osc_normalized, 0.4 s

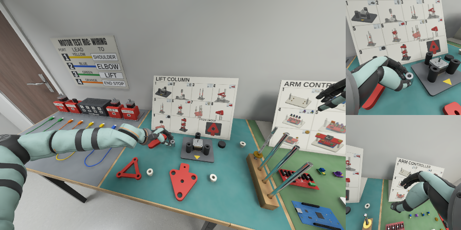R 529 -298 294, 21 33 -92, 84 -54 0, 50, tips 13 8 104, 20 71 105, 5 71 105. L 519 125 51, 3 -65 -76, -100 -6 1, 9, tips 12 -28 104, 20 -53 106, 5 -47 103. Base. Camera 190 21 464, 77 20 -60, 22 -97 -5

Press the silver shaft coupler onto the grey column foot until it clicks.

[0.000, 0.002, 0.000, 0.000, 0.000, 0.000, -0.26, 0.000, 0.000, 0.000, 0.000, 0.000, 0.000, 0.000, 0.000, 0.000, 0.009, -0.005, -0.070, -0.107, -0.014, -0.027, 0.99, 0.008, 0.005, -0.001, -0.002, 0.004, -0.007, 0.005, 0.003, -0.008, 0.000, 0.000, 0.000]
